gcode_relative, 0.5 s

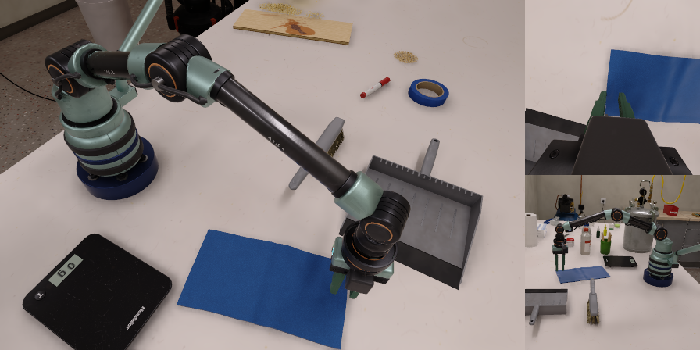R 576 -30 954, 1 0 -100, -97 -25 -1, 22. Camera 539 -268 1494, -30 56 -77, 87 49 1

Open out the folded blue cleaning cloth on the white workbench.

G91 G1 X-8.1 Y-1.9 Z-19.5 A0.2 B0.2 C0.0 S21.8
